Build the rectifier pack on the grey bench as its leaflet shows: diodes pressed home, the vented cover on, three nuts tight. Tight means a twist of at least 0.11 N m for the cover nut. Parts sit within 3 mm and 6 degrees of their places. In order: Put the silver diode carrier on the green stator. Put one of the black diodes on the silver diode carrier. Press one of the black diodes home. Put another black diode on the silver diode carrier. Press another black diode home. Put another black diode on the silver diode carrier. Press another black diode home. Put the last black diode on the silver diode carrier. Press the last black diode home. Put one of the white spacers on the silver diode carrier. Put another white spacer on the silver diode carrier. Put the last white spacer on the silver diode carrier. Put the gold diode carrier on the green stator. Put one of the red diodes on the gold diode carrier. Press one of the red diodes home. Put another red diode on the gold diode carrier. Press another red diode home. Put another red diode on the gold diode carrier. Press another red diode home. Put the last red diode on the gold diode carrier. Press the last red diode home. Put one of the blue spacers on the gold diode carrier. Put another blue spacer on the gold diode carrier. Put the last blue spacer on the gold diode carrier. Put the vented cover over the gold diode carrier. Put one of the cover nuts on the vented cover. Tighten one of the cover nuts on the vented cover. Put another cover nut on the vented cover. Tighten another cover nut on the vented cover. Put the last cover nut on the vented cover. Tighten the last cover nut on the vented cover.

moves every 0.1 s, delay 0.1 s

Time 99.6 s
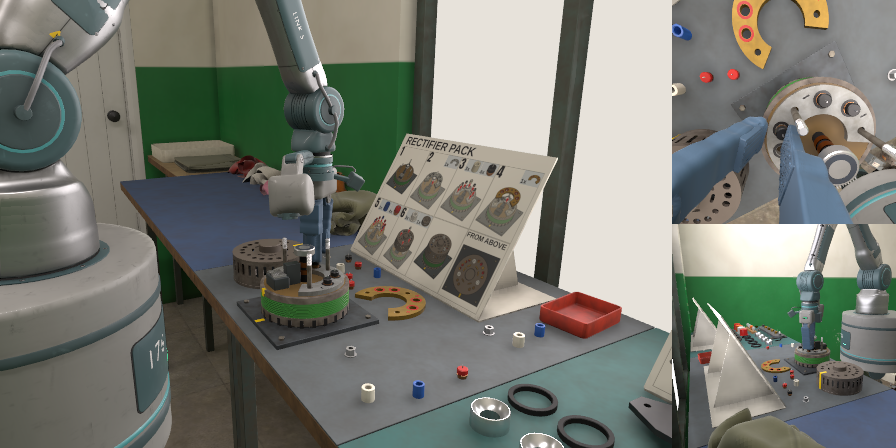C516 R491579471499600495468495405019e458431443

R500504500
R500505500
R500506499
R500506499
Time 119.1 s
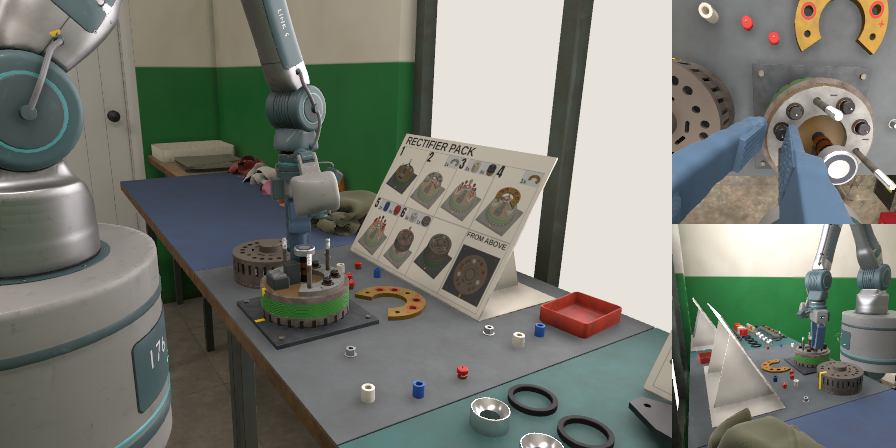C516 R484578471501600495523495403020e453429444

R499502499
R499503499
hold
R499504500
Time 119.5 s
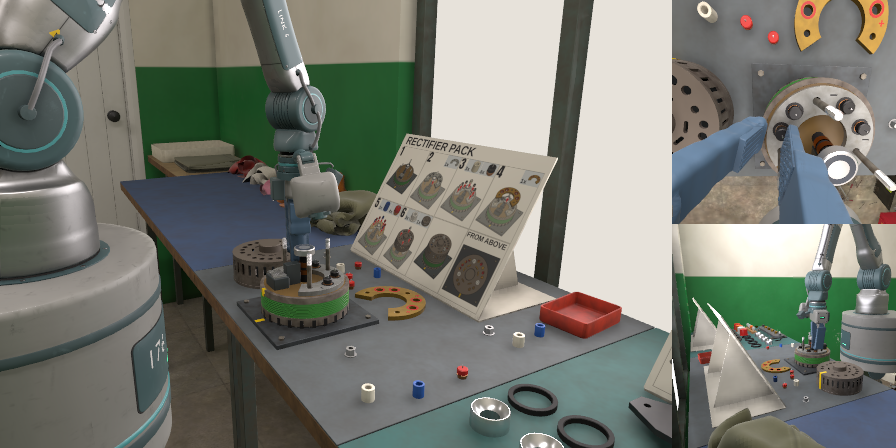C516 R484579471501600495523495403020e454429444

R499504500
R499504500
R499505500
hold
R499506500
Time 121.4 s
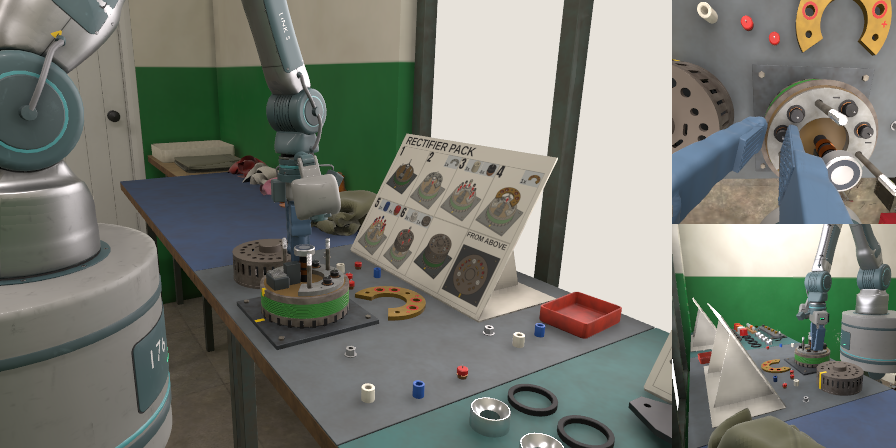C516 R485579472501600495523495403020e454430445

R498499498
R498494498
R499489499
R501484502501499500500
R503481506501497500500
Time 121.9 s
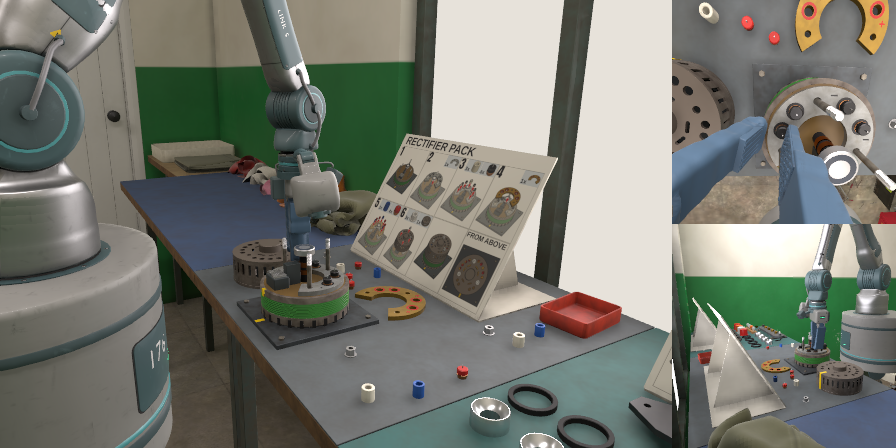C516 R484578472501600495523495403020e453428444

R506480512501496500500
R509481518500496500505
R514482525500496500500
R517485530501496500503
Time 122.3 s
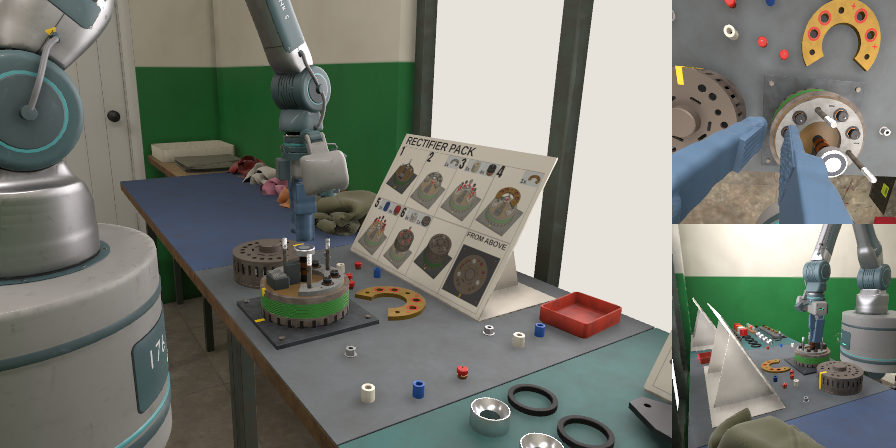C516 R487570477501600496528496404020e450426442

R520493534502495500500
R521503537501495501500
R520514537501495501500
R518522535502494500500
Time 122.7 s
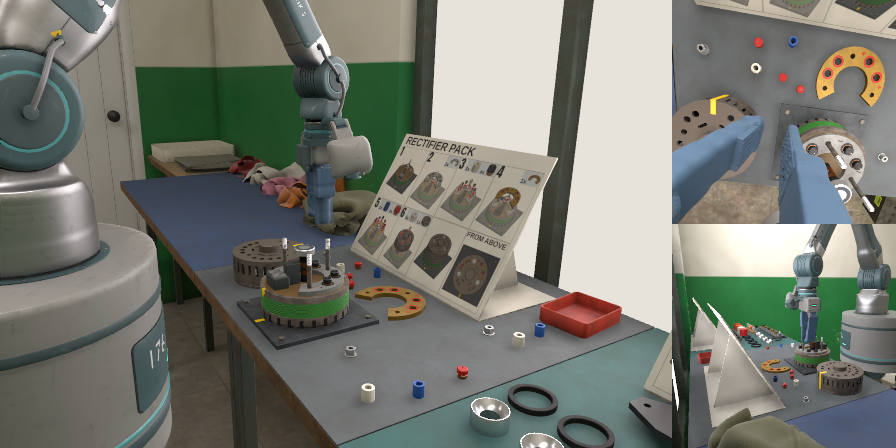C516 R496567491500600497535497406023e453431447

R514526528502495499500
R512528522502495499500
R508529516502495500500
R505527511502496500500
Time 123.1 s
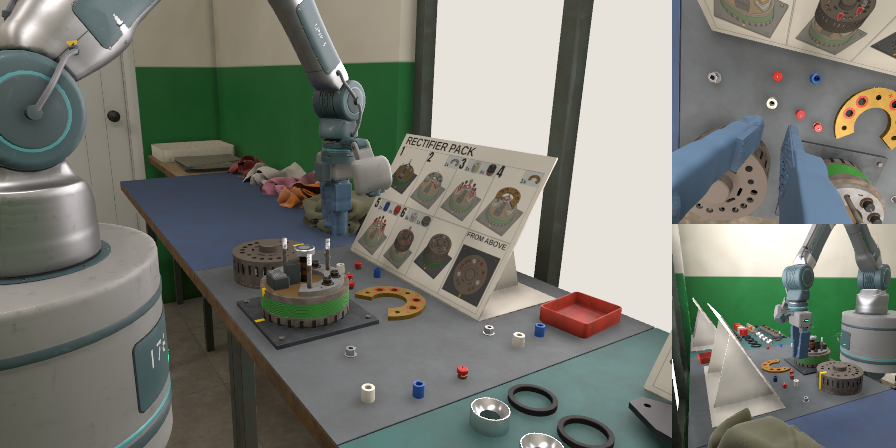C516 R503578504500600498542498409023e460443457

R502523505501497500500
R501519501501497499500
R500516500
R499512499501499500500
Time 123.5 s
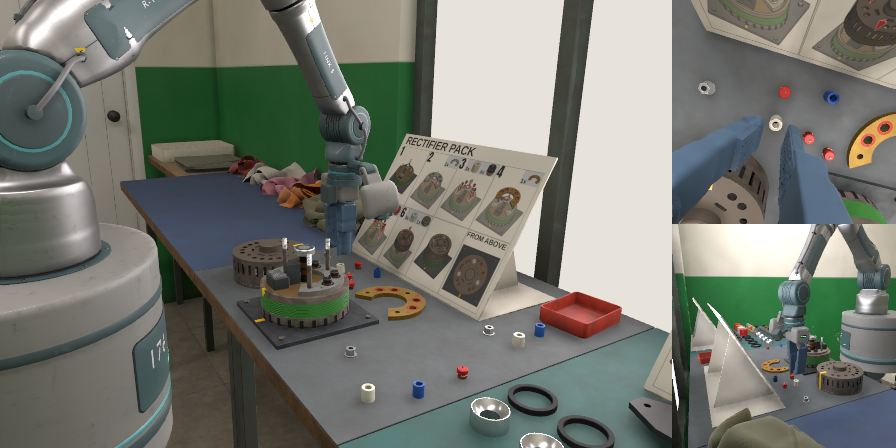C516 R505589508500600499547500412023e464451462

R500506499
R500501499
hold
hold
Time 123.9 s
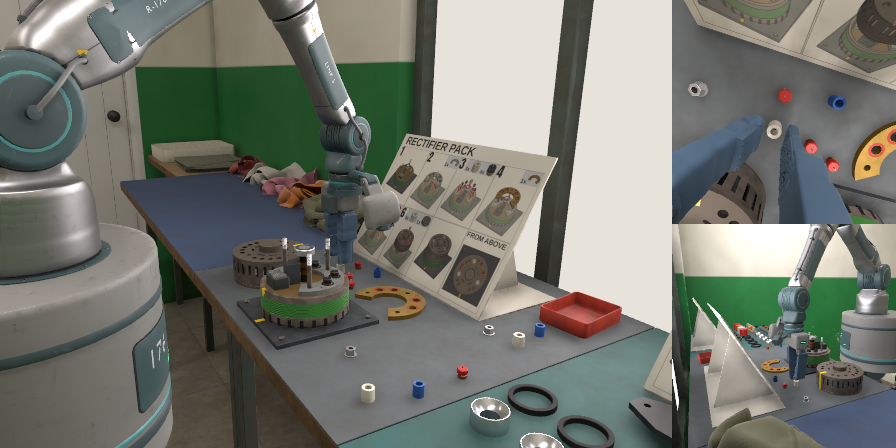C516 R505593508500600500548500412023e466453463

R499499499
R499500499
R499501500
R499501501500500499500
hold
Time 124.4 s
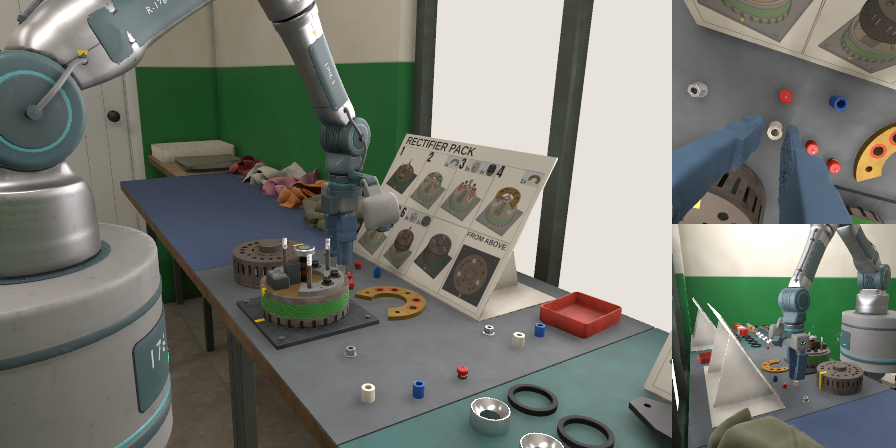C516 R505593508500600500548500412023e466454464

R499500500
hold
hold
hold
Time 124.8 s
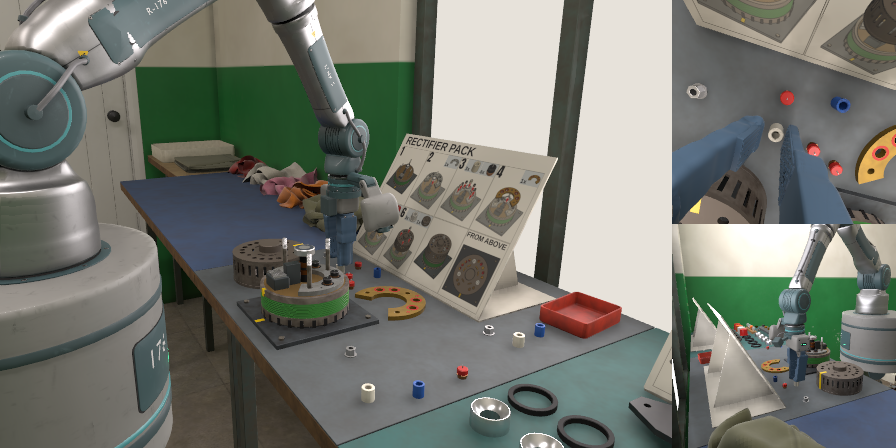C516 R505594508500600500548500412023e466454464

R499498499
hold
R499497499
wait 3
R499500499
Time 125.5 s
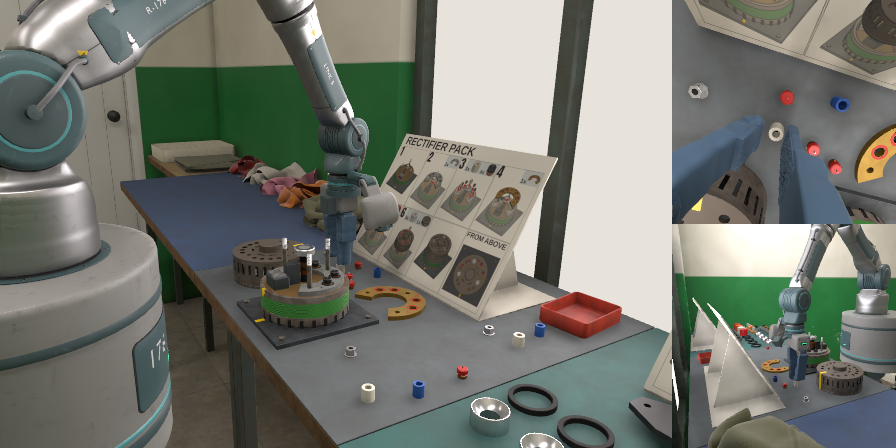C516 R505594508501600500548500412023e465454464

R499502499
R500504499
R500505499
R499506499
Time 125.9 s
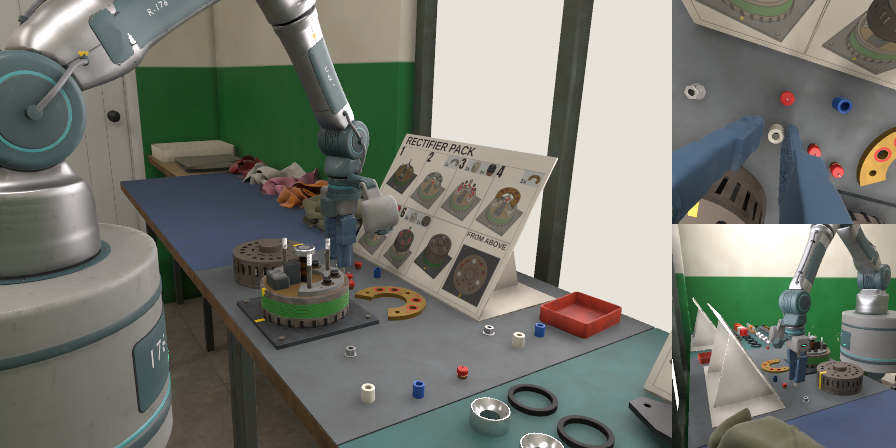C516 R505595508500600500548500412023e466455464

R499506499
R499505499
R499504498
R499502499
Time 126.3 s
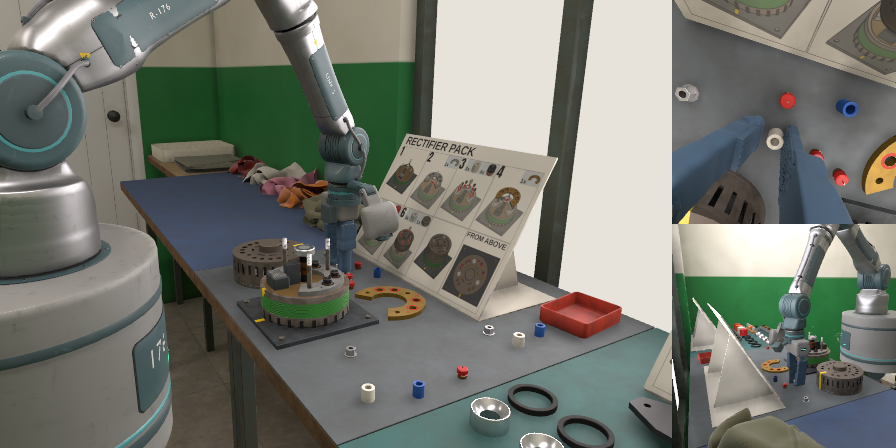C516 R505598508500600500548500412023e467457465

R499501499
hold
hold
hold
R499498500501500500495
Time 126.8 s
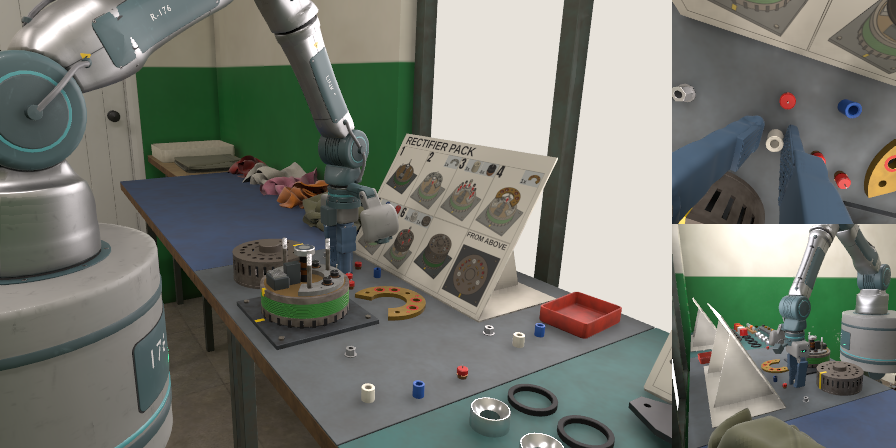C516 R505599508500600500548500412023e467458466

hold
R499499499
hold
hold
hold
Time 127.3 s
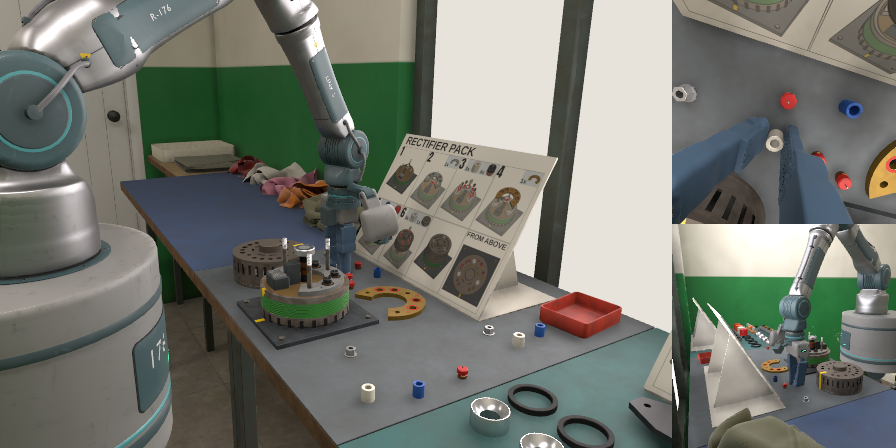C516 R504599508500600501548500412018e467458466

R499498499500500500495
hold
R500498499500500500494
hold
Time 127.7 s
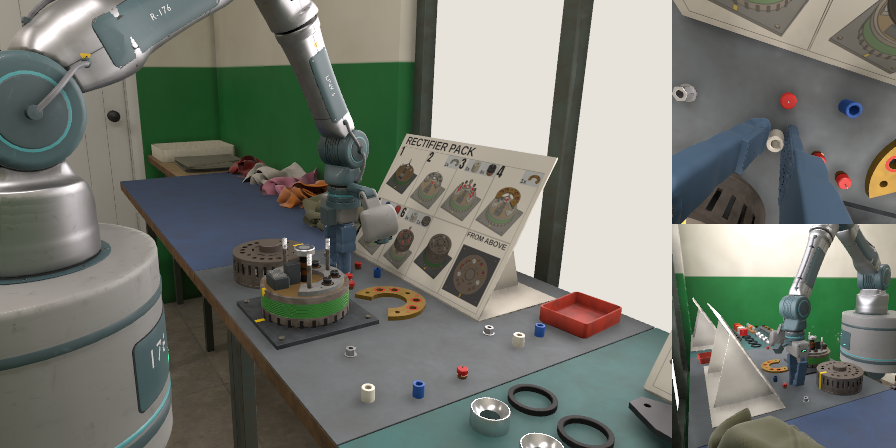C516 R504599508500600501548500412016e467458466

R499499499
hold
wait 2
R499493499
R499487499
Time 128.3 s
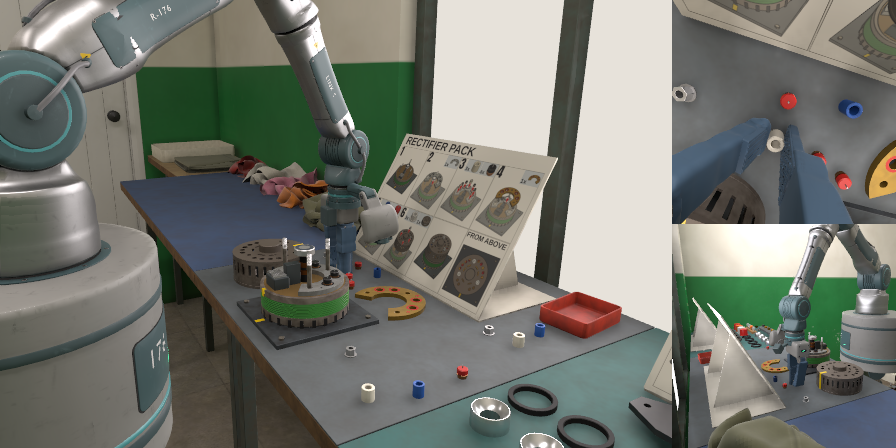C516 R504599508500600501548500412016e467458466

R499482498500499500500
R499481497
R498477497
R497473495
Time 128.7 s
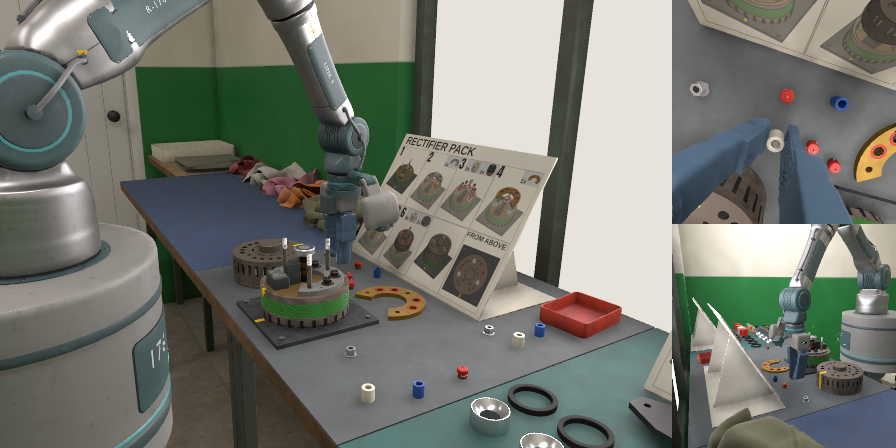C516 R504592508500600501549500413016e465453463

R494469490499500500500
R491467485499499500500
R487466479
R484466474
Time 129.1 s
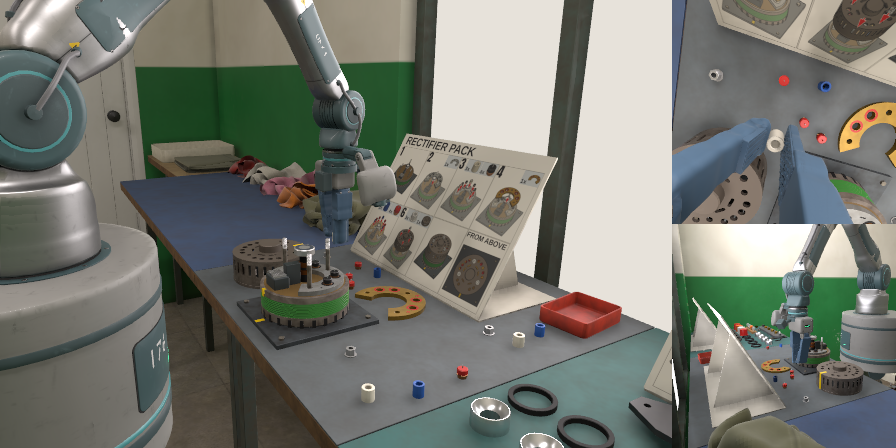C516 R502579504501600500549500413016e461444458

R483468469
R481471466499499501500
R480476464
R479482464
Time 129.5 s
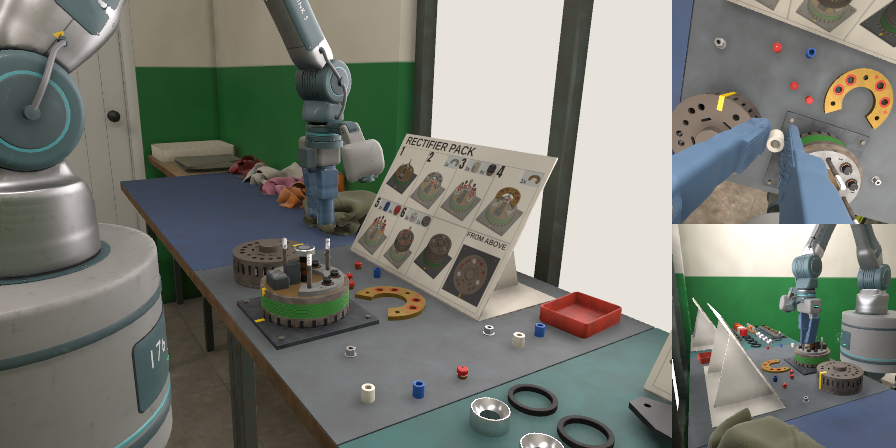C516 R494567491500600500550500413016e453430447

R479488465499499500500
R480493467
R483497471
R485500474
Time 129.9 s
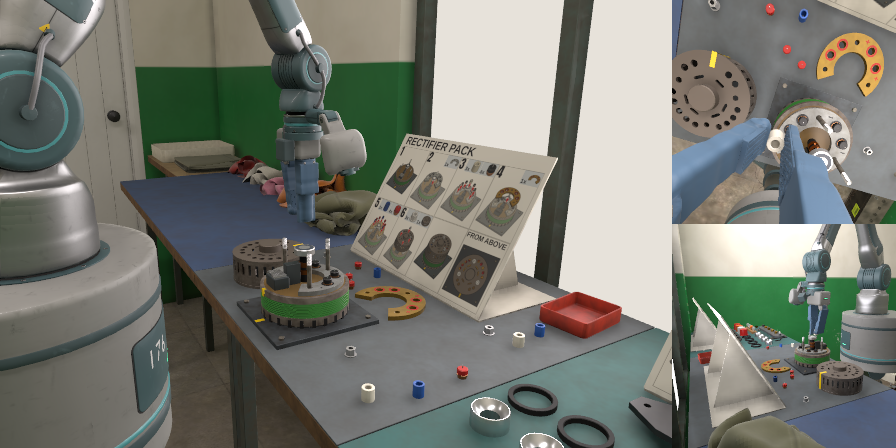C516 R486562477501600500551499414016e446422437

R487502479499499500500
R489503483
R493505488
R495506491
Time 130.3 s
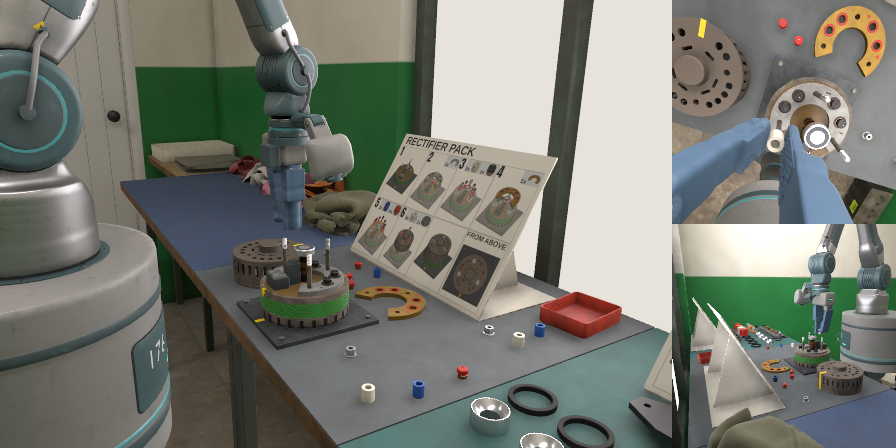C516 R481564469501600499552499414016e444419433

R497504495
hold
hold
R499500499
hold
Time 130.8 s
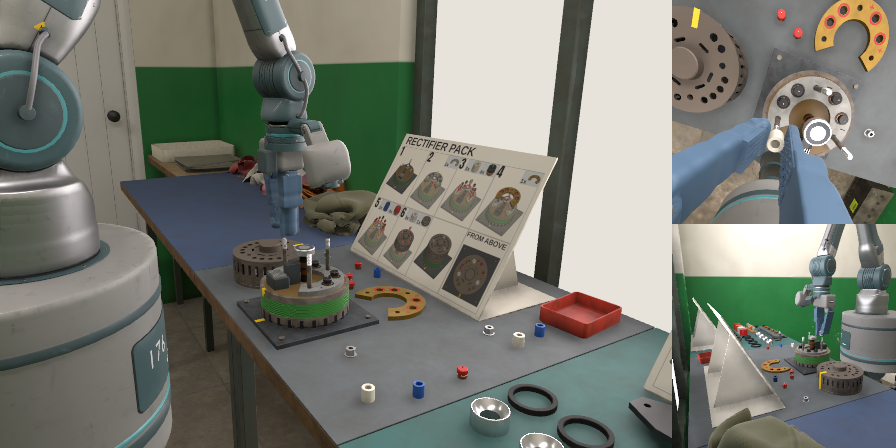C516 R480566467501600499552499414016e444420434

R499501499
R498502498500501500500
R498502498
hold
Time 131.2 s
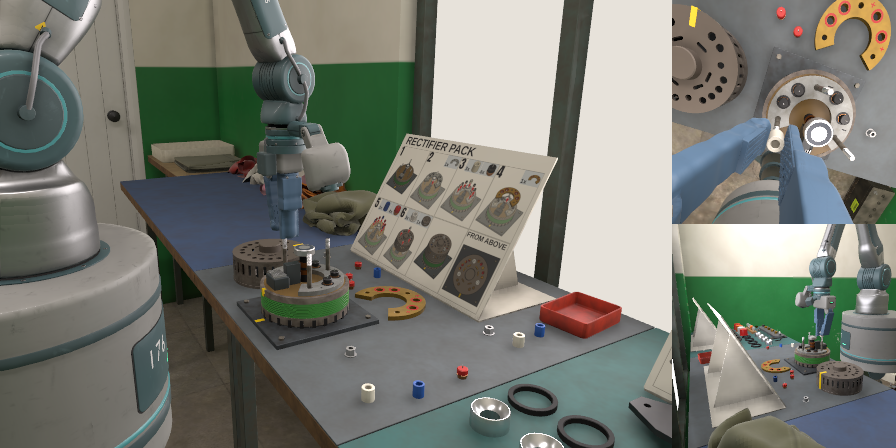C516 R480567467500600499551499414016e445420434

R499500499
hold
hold
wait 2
R499499500500500499500
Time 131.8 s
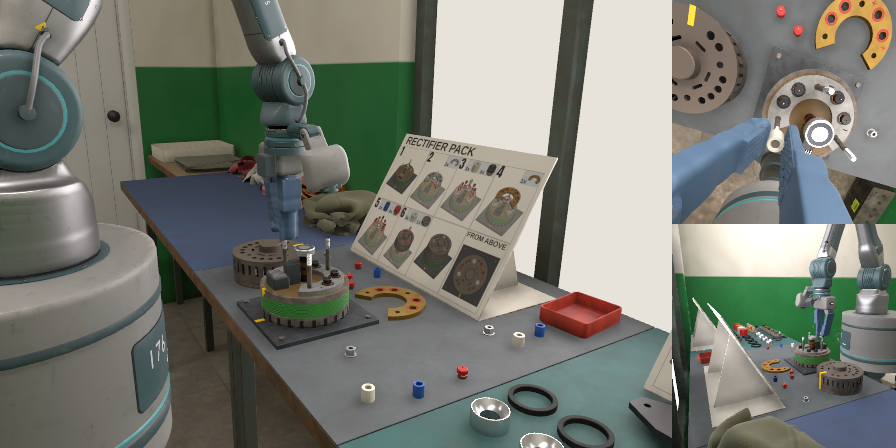C516 R480567467500600499551499414016e445420435

R499500500
hold
R500501499
hold
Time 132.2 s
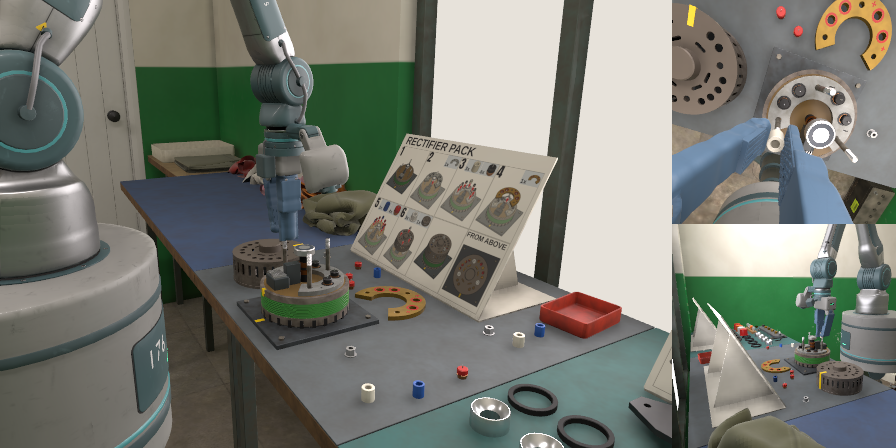C516 R480568467501600498551498414016e445421435

R499501499
R499503499
R499504499
R499504499
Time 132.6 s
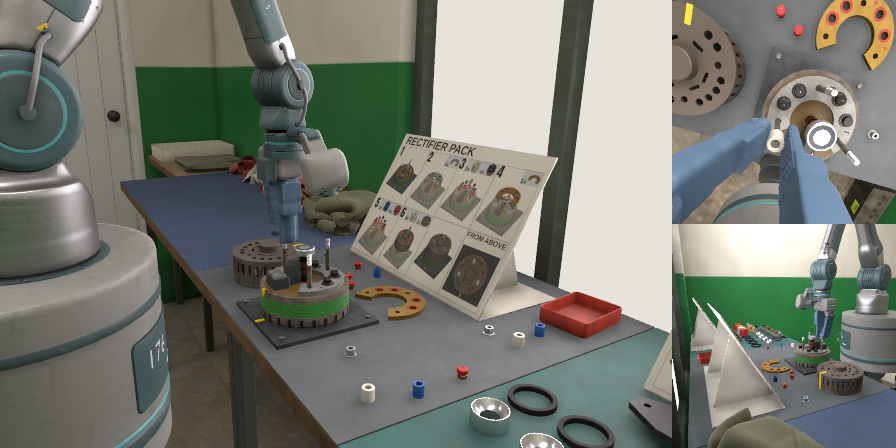C516 R480569467501600498551498414016e446421436

R499503499
R499503499
R499503499
R499504499
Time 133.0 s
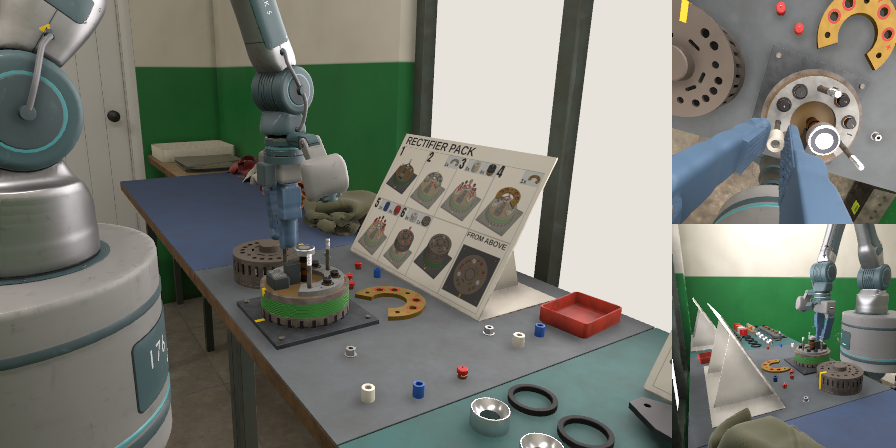C516 R480571467501600499551498414016e447422437

R499504499
R500503499
R500503499
R499503499
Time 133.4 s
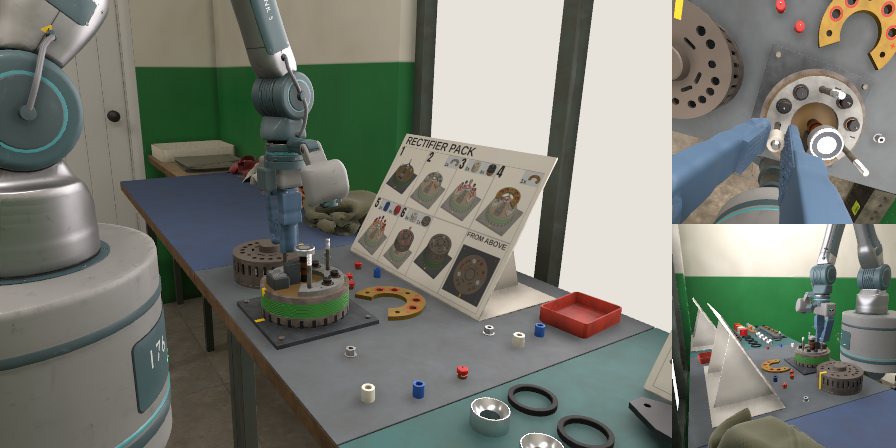C516 R480573467501600498551498414016e449423438

R499504499
R499504498
R499504498
R499503499
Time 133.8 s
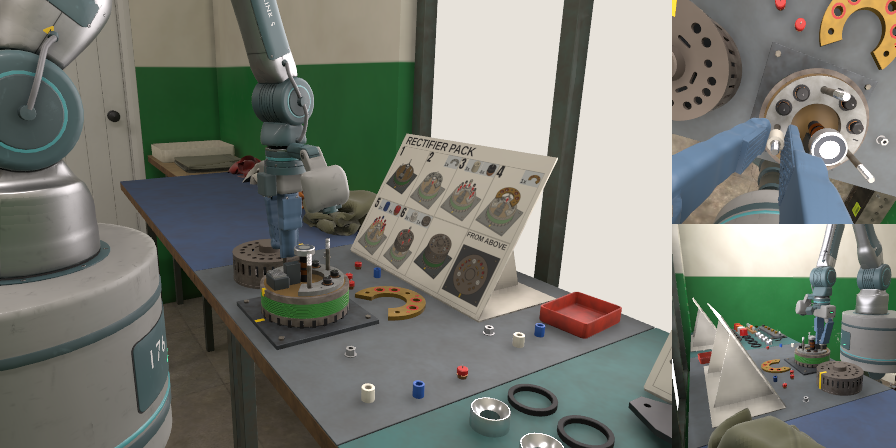C516 R480575467501600498551498414016e450425440

R499503499
R499503499
R499504499
R499504499
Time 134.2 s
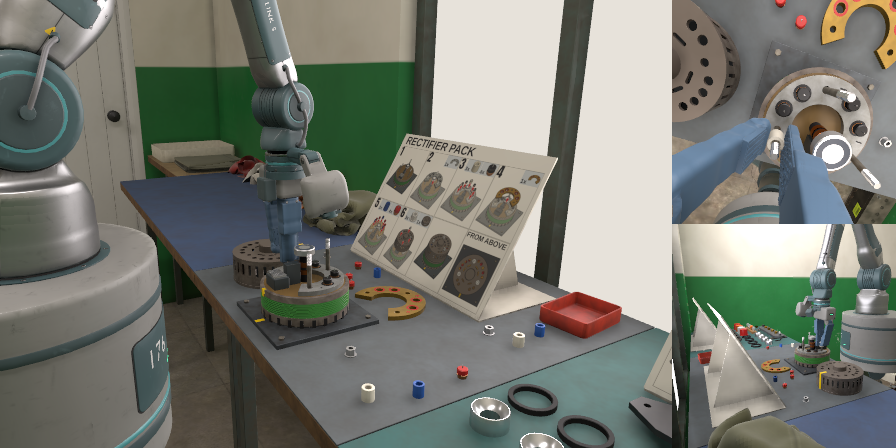C516 R480577467501600499551498414016e451426441

R499503499
R499503499
R499503499
R500504499
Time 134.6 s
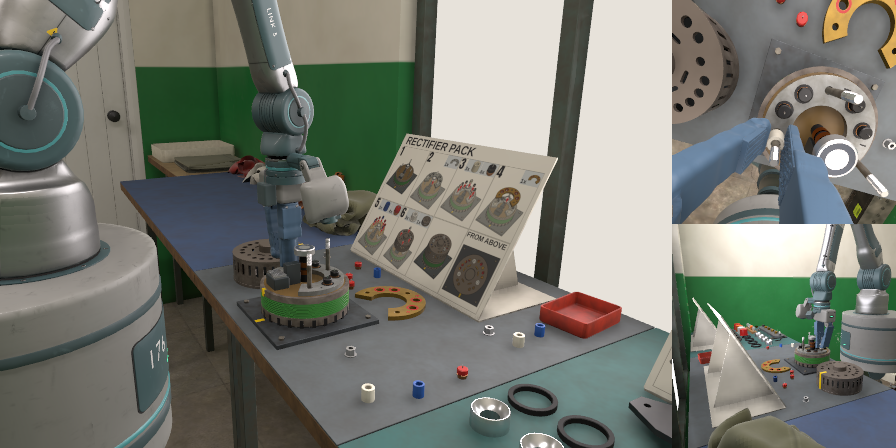C516 R480579467501600498551498414016e452427442

R500503500
R499502499
R499501499
R499500499
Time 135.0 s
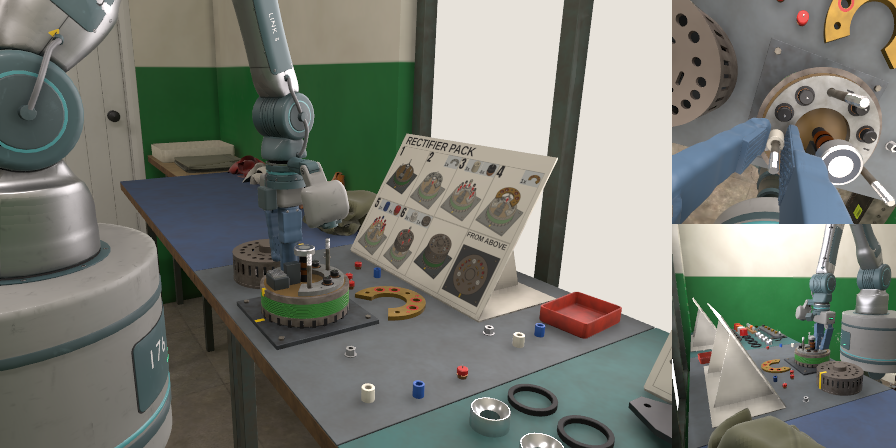C516 R480581467501600499551498414016e453428443

hold
hold
R499498499500500500515
R499498499500500500507
hold
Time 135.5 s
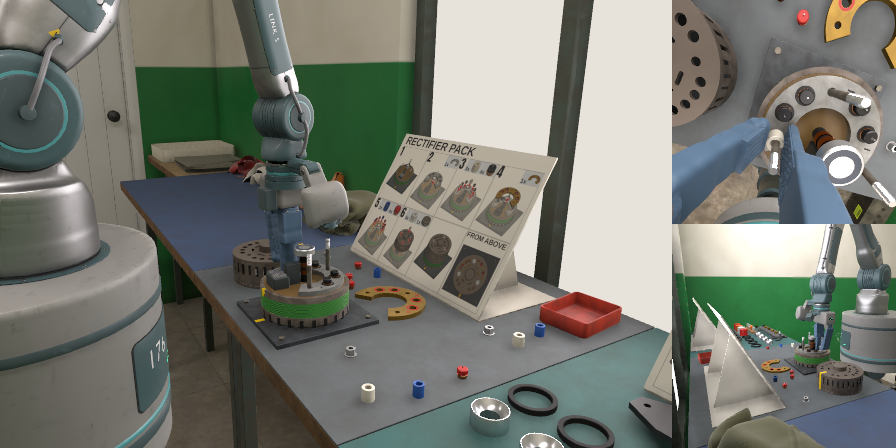C516 R480581467501600498551498414024e454428443

R499499499
hold
hold
hold
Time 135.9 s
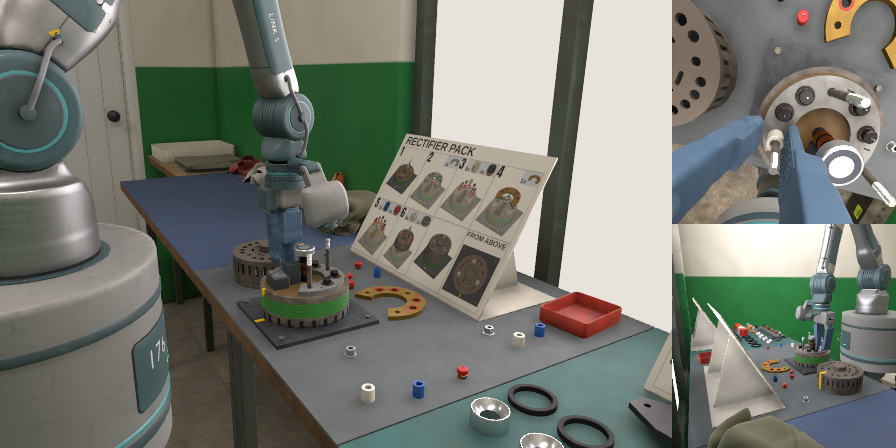C516 R480581467501600498551498414023e454428443

hold
R499498499
R499497499
R499494499
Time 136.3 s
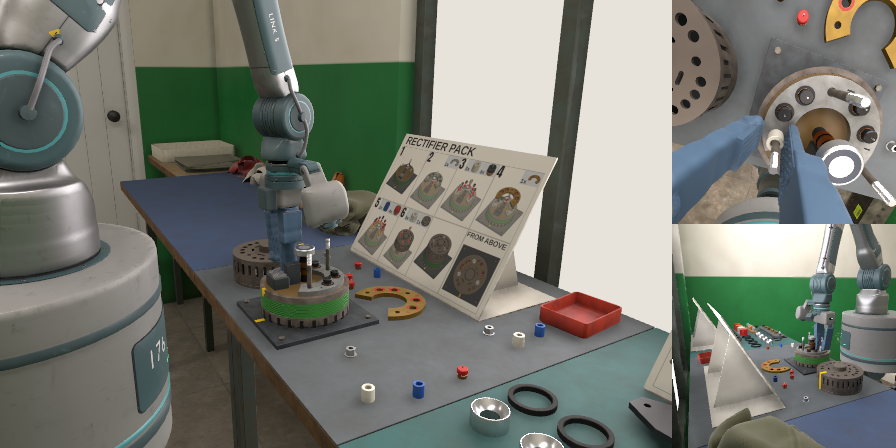C516 R480581467501600498551498414023e453428443

R499491499
R499488499
R499484500
R499481500
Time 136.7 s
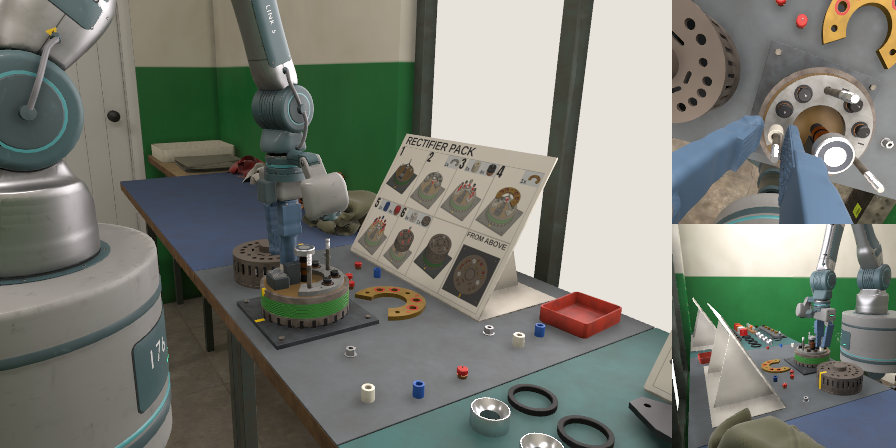C516 R480577467501600498551498414023e452426441

R499480499
R499480499
R500479499
R500484499
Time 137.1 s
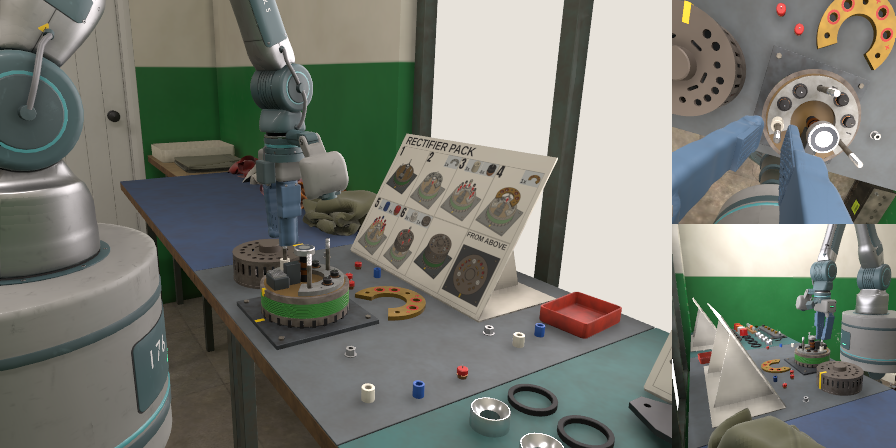C516 R480569467501600499551498414023e447422437

R499492499
R499498499
hold
hold
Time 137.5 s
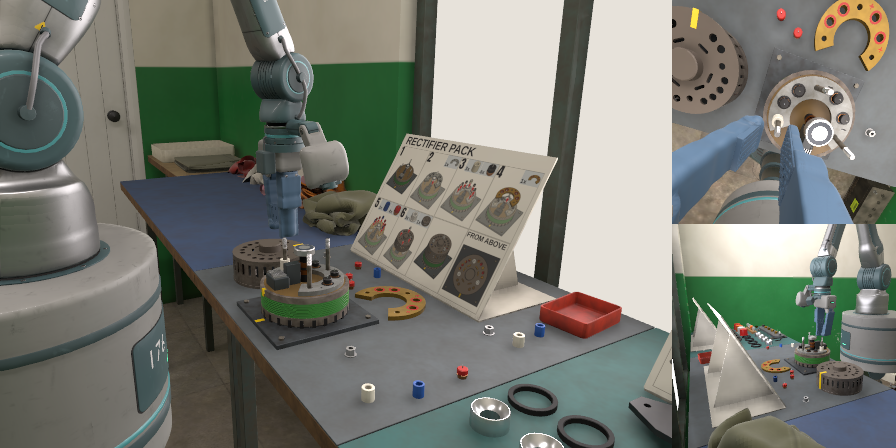C516 R480566467501600498551498414023e444420434

hold
R503495497
R507493496
R510493494501503500500
R513495493501506500500
